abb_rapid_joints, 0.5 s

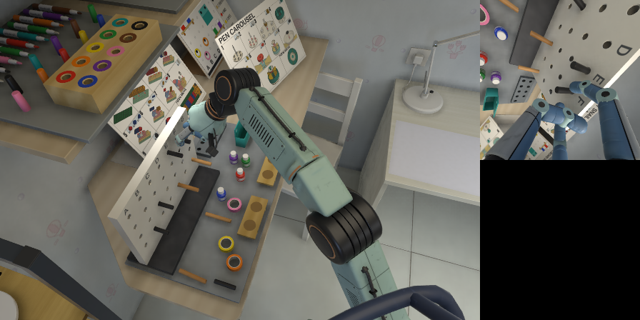R joints 26 19 50 27 73 -39, 619 -170 259, 55 13 -82, 80 19 57, 38, tips 0 29 102, 23 13 147, -23 13 147. Torso joints 117. Camera 155 264 938, 36 -51 -78, -84 -53 -4
MoveAbsJ [26.0,18.8,49.9,26.9,73.0,-39.0], vmax, fine, tool0;
g_MoveTo 38.3;
Set_thumb [0.0,28.8,102.4];
Set_index [22.9,13.0,146.8];
Set_middle [-23.1,12.8,146.8];
Set_torso [117.2];

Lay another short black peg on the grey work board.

MoveAbsJ [25.2,19.7,50.6,27.0,70.9,-39.1], vmax, fine, tool0;
g_MoveTo 38.0;
Set_thumb [0.0,28.7,102.5];
Set_index [23.3,12.3,147.0];
Set_middle [-23.4,12.9,147.0];
